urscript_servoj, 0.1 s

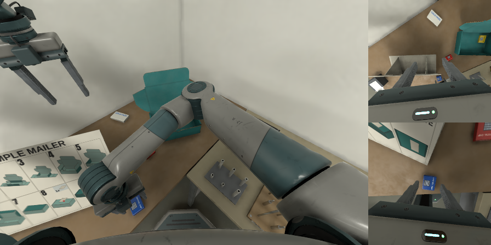R joints 80 -20 -104 117 -103 84 -74, 227 185 49, -1 0 -100, 54 -84 0, 72. L joints 118 63 -94 116 -69 103 -101, 488 359 352, 0 0 -100, 40 -92 0, 84. Torso joints 757. Base. Head -2 50. Camera 132 1 628, 64 -2 -77, -4 -100 0
servoj([1.3994, -0.3497, -1.8202, 2.0372, -1.8013, 1.4727, -1.2955]) # right
rq_move(112) # right
servoj([2.0538, 1.0931, -1.6353, 2.0185, -1.2124, 1.7976, -1.7703]) # left
rq_move(88) # left
set_torso([0.757])
set_base([0.000, 0.000, 0.0000])
set_head([-0.0355, 0.8718])

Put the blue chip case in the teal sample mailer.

servoj([1.3631, -0.3442, -1.8536, 1.9807, -1.7914, 1.4473, -1.3511]) # right
